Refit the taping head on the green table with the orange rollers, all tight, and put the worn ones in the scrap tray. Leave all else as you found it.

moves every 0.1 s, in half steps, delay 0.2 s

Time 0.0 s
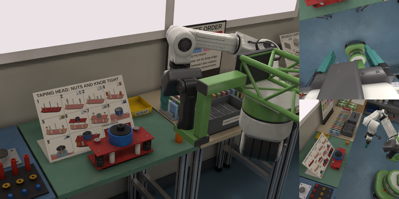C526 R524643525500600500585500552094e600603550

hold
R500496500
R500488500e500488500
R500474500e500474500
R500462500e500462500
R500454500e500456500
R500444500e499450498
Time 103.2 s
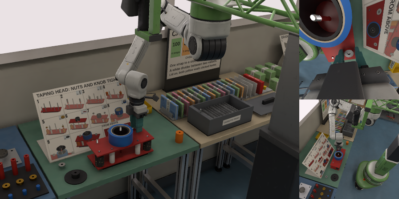C526 R488707589500600500447500585036e514588639

R500498500500592500500
R501500498500616500500
R501500498500620500500e559556517
R500500500500620500500
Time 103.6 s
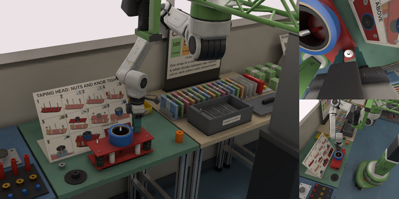C526 R488707589500600500499500600036e521595642

R499500502500622500500
R500502500500622500500
R501500498500620500500e553562501
R501500498500620500500
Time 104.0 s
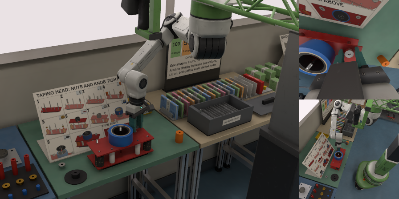C526 R488707589500600500576500565036e533606644

R500498500500620500500
R500498500501620498500e548564488
R500500500501620498500
R500500500500620500500
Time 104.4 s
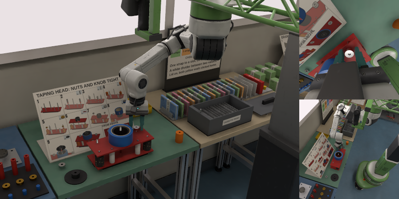C526 R488707589500600499599500484036e544619643

R500500500502620501500e545568475
R500500500500622500500
R498500499500622500500
R500500500501620498500e537572458
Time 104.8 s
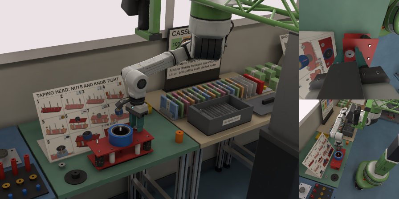C526 R488707589500600499551499414036e553634638

R501500498501620498500
R501500498500620500500
R500500500502620501500e531572443
R500500500501620498500
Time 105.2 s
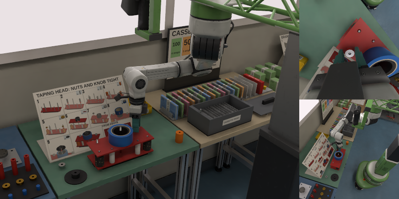C526 R488707589500600499467499406036e561648628

R500500500501620498500e521572429
R500500500501620498500
R501500498500612500464
R500498500500572500500e506540450
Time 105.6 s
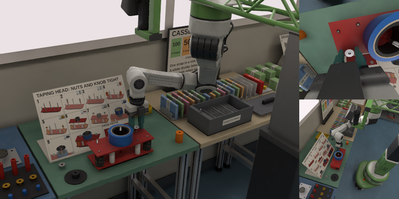C526 R488707589500600499406500465036e566663614

hold
R498500499501504498500
R500500500
hold
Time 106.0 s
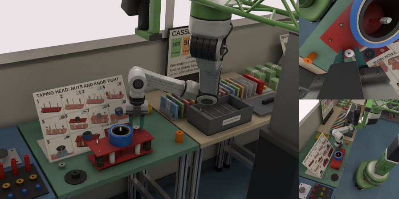C526 R488707589500600499400500496030e567668607

hold
hold
R500500500500492500500
R500500500502452501500
R500500500502408501500e492450563
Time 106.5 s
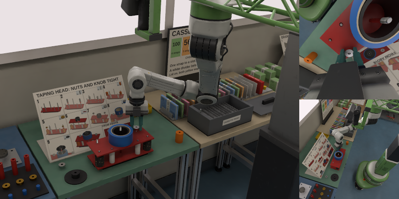C526 R488707589501600500400501496026e566668608

R500500500500384500500
R500500500500380500500e481432572
R500500500500380500500
R502500501500380500500e474428560
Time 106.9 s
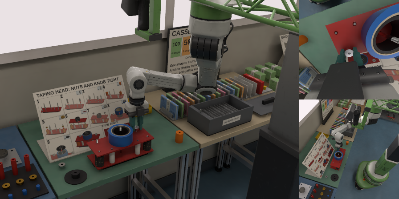C526 R488707588500600500423500436026e563656622

R502500501500380500500
R502500501500380500500e468428548
R502500501500380500500
R502500501500380500500e462430539
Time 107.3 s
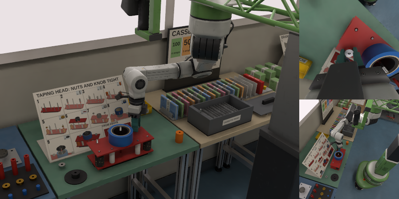C526 R488707588500600500498500400026e557641633

R503500502500380500500
R502500504500380500500
R502500504500380500500e458434522
R502500504502378501500
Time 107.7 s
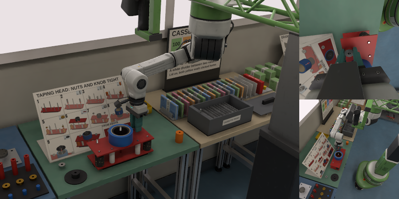C526 R488707588500600499575500434026e548626641

R501500506502380501500
R499500504502380501500e450438509
R499500504502380501500
R499500504502380501500
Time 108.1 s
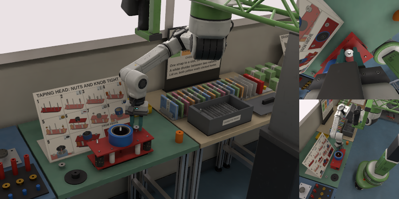C526 R488707588500600499599500514026e538613644

R499500504502380501500
R499500504502380501500e449442496
R498500503500380503500
R498500503500380503500
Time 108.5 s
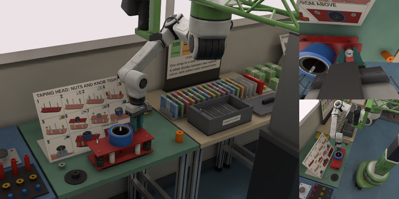C526 R489707588501600499554500584026e527600643

R498500503500378503500e447452482
R499500502500386500500
R497496500500428500500
R497494500500472500500
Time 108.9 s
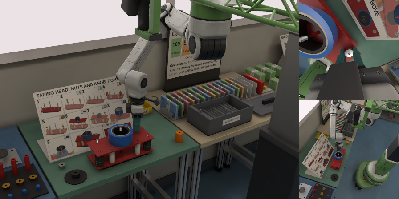C526 R488707588500600500471500596026e516590640

hold
hold
hold
R500486500
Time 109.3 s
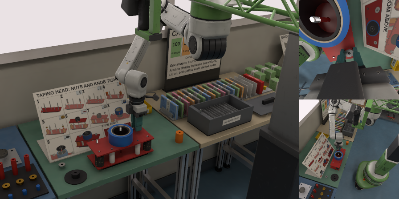C526 R488706589501600500451501587026e514588639

R498470499
R498456499
R502454501500502500500
R509472511500512500500
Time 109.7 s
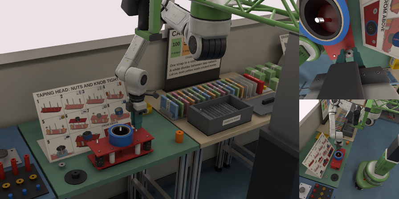C526 R488701588500600500451500587026e515583639

R521498522500526500500
R538522544500550500500
R552538561500572500500
R564546575500586500500
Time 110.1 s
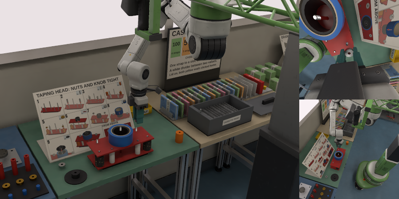C526 R492700593500600500468500595026e523581641

R571550583500594500500e633546523
R573550587500598500500
R572552585500598500500e634550502
R570554581502594501500e655572485
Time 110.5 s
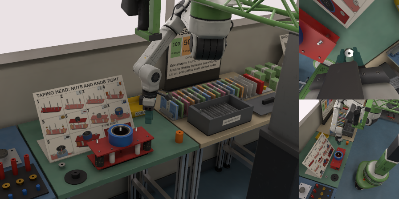C526 R506710610500600499534501594026e549590646

R566556576502588501500e669604463
R550556558500566500500e629600457
R531552536501540498500e565574468
R513542516503518500500e523548482
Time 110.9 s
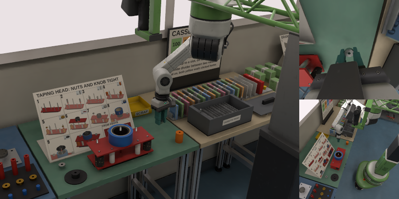C526 R520722625500600499582501557026e580608640

R504528505e512538486
R500516500e511530488
R498510499500500500514e510524490
hold
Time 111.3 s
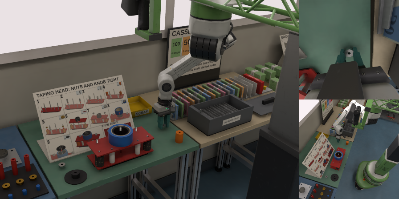C526 R521728628500600500586500551026e584617637

hold
hold
hold
hold
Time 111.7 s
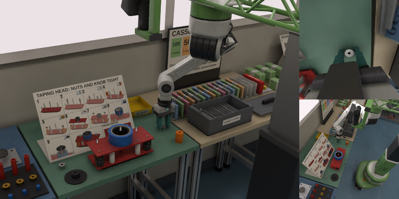C526 R521729627500600500586500550040e585618636

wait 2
R500484500
R500466500500500500490
R498444499
R495428494500504500500
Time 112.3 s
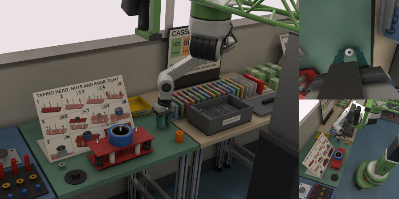C526 R521726628500600500586500550040e585616637

R483424476500516500500e509464504
R469428454498530499500
R453432428498546499500
R442434412500558500500
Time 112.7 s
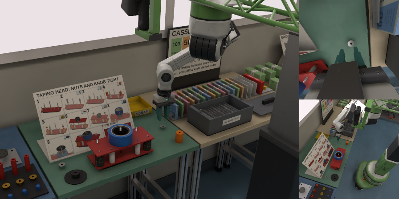C526 R518711623500600500591500540030e586608638

R436440403500566500500e446544511
R433444401500568500500e430560509
R433446398500568500500
R434446399500568500500
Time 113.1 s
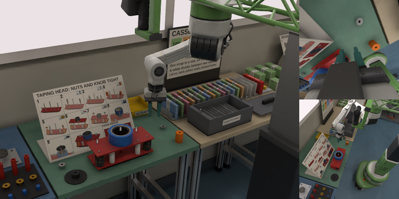C526 R505698603500600500600500497030e575616640

R434446399500570500500
R434448399500570500500
R434448399500568500500e348536483
R436450400500566500500e336492486
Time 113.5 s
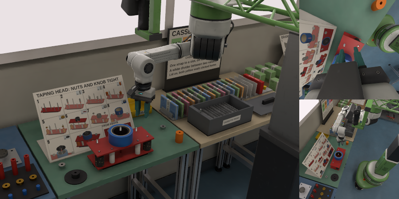C526 R491687582500600500586500450030e550629640

R442464412500558500500e353486476
R452482429500548500500e388490475
R471508455497532500500e435490481
R486532478499516502500e474496491
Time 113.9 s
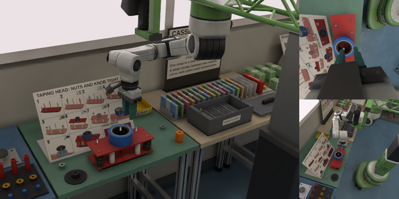C526 R479679564501600500559500419030e520628635

R496558492e503520492
R500570497500502500500e516534492
R500560500
R500540500
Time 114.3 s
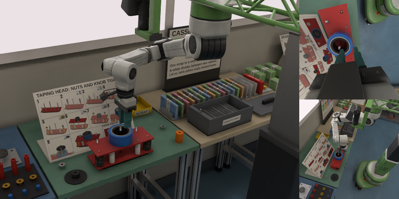C526 R477689561500600500552500415030e518631633

R500522500
R500510500
R500504500
hold
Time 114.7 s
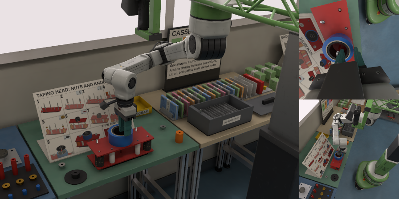C526 R477695561500600500552500415030e519633632

hold
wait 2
R501514498
R504526498
R504530498
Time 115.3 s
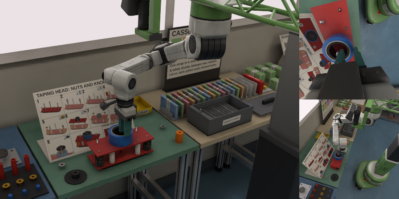C526 R477696561500600500552500415030e519634632

R501526498500500500470
R500518500
R500510500
R500504500
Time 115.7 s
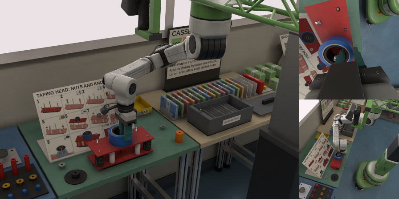C526 R477702561501600500552500415030e520636631

hold
R500500500
hold
hold
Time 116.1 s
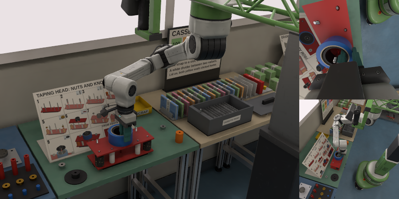C526 R477703561500600500552500415021e520636631

hold
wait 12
R500486500
R500470500
R500452500
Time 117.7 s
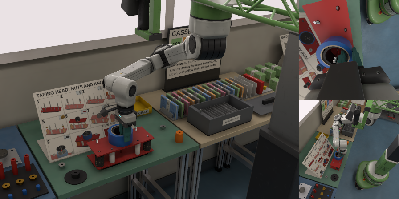C526 R477702561500600500553500415021e520636631

R500440500
R501436498e490480507
R500434500
R500430500
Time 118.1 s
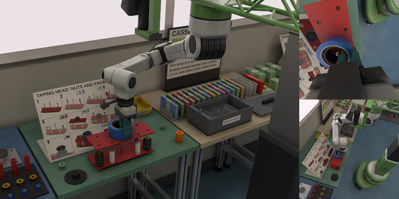C526 R477692561501600499552499415021e519632633

R500424500
R503432502500494503500
R507446510500490503500
R518468523502480501500
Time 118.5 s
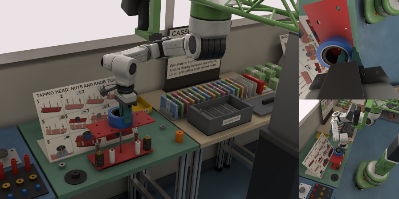C526 R478677561500600499554499416021e516625634

R525484535502472501500
R533496540502466501500
R533498543502464501500
R533498543503462500500e563480522
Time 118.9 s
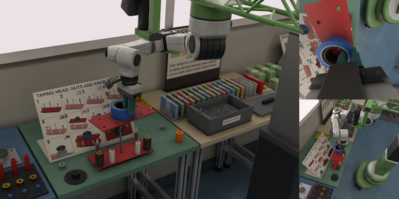C526 R482674567500600499568499427021e524620639

R533498543502464501500e564478516
R534500542502464501500
R533500543502464501500
R533498543502462501500
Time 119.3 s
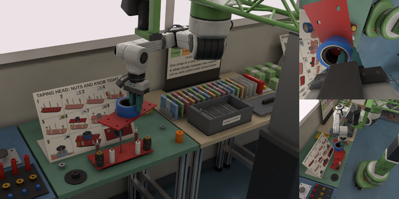C526 R490675576500600499586499449021e538615643

R533498543502462501500
R533498543502464501500
R533500543502464501500
R533498543502462501500
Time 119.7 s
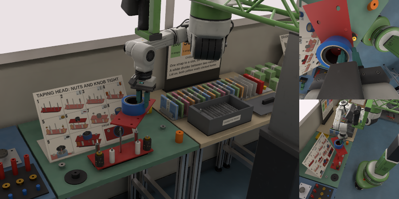C526 R496675585501600499597499474021e553609645

R534498542502462501500e572474495
R533498543500464503500e574474489
R533500543499464502500
R533500543500464500500
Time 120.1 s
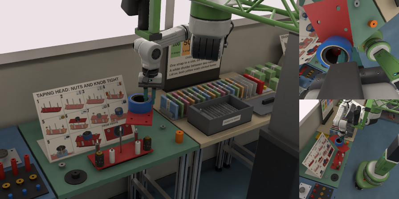C526 R504676594500600500600500502021e567603644

R534500542502462501500
R534504542500462503500
R531510542500464503500
R528522540502468501500
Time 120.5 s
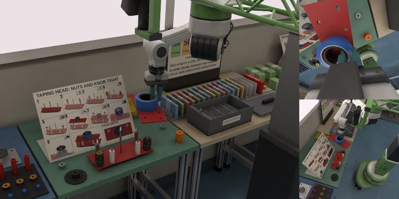C526 R511677603501600499596500529021e580596641

R526536533502470501500
R521554525499478502500
R514568518499484502500e519540491
R507578507e506554495
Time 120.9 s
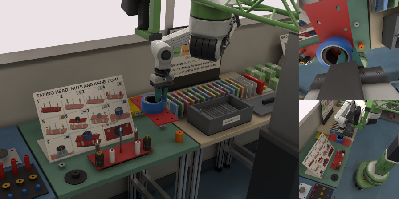C526 R516686610501600500587499549021e587596639

R502582501e501560496
R500584500499500502500e495560494
R500586500e493560493
R500582497e491556491
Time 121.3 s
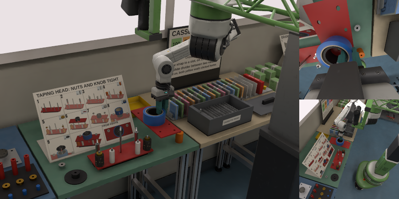C526 R517704612501600500585499552021e586609638

R500572497e493550490
R500552497e496534492
R501532498e499520494
R500514500e502510497
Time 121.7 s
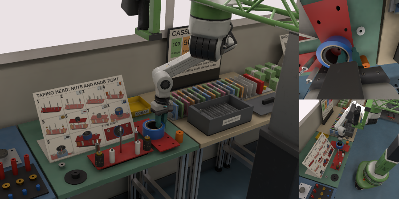C526 R517720611501600500585499552021e584620636

R500506500499500502510
R500502500500500500509
hold
hold
hold
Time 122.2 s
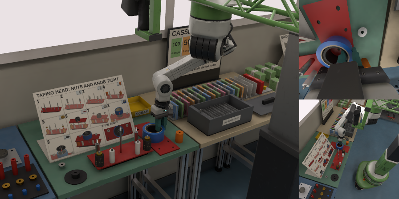C526 R517722611500600500585500552021e584621636

hold
hold
hold
R500484500
R500462500500500500508
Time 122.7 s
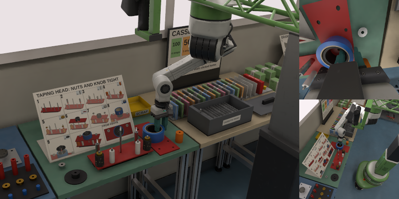C526 R517722611500600500585500552030e584621636

R500434500
R498414499e511446508
R488414486e503456510
R474428471
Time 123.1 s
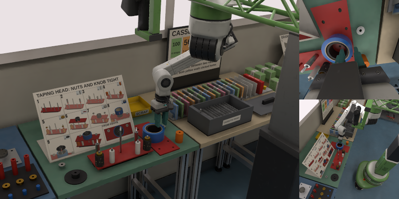C526 R517710611500600500585500552033e586613637

R448448449
R427462431
R413470416e378542524
R409472411e363548513
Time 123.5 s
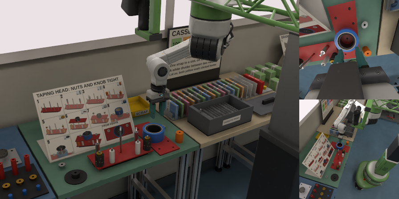C526 R507698602500600500585500552038e574612641

R407472407e351546502
R407472407e347538492
R407472407e347534477
R407472410e351526465
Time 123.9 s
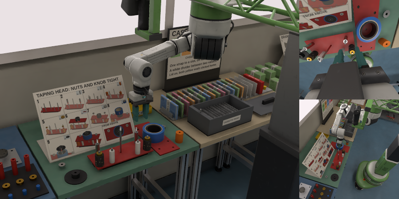C526 R488692583500600500585500552038e544621642

R409474411e359518456
R414480414e373512451
R422492423e392512445
R431506431e411514446
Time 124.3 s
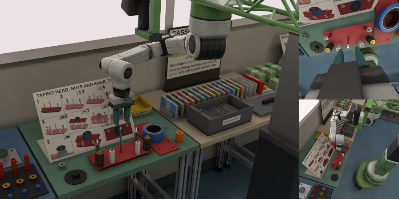C526 R469687564500600500585500552038e514625633

R441522441e432518451
R453536452e451524455
R462550463
R472564473
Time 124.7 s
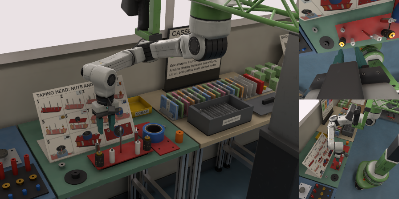C526 R456691552501600500585499552038e498629623

R483576483
R491576491
R498560496
R500540500499500502462
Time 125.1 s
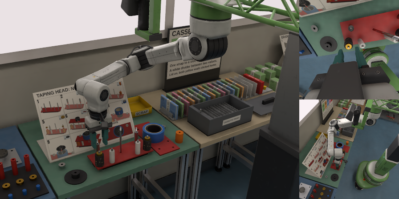C526 R452706548501600500585499552038e495636617

R500522500
R500512500
hold
hold
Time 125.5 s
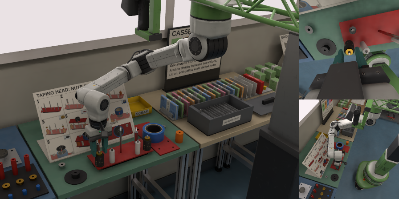C526 R452712547500600500585500552035e496638616

hold
hold
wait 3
R500486500e502500501
R500472500
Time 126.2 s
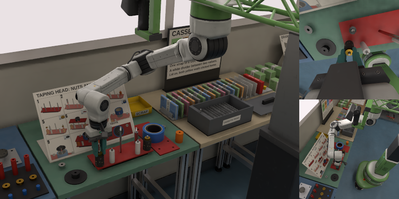C526 R452712547500600500585500552023e496638616

R500456500
R497452500
R485466504
R470492508
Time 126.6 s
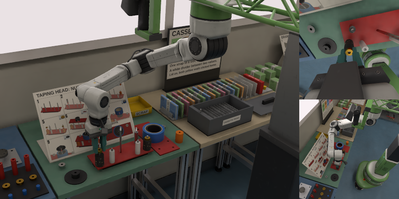C526 R452706547500600500585501552023e496635617

R448524515
R430550519
R421568522
R421578522e477530457
